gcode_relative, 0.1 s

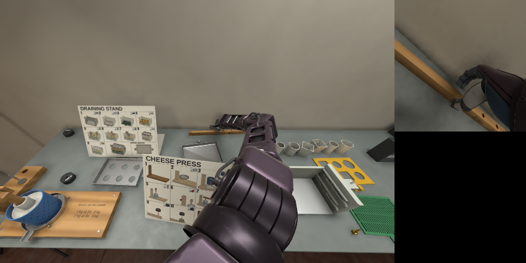R 352 -674 44, 4 -6 -100, 61 -79 7, 34, tips 13 16 105, 20 62 106, 5 62 105, -8 34 56, -18 33 50. Base. Head -55 45. Camera 97 -71 669, 41 -58 -71, -82 -58 0

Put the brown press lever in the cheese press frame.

G91 G1 X0.1 Y0.1 Z-2.4 A0.0 B0.0 C0.0 S33.6
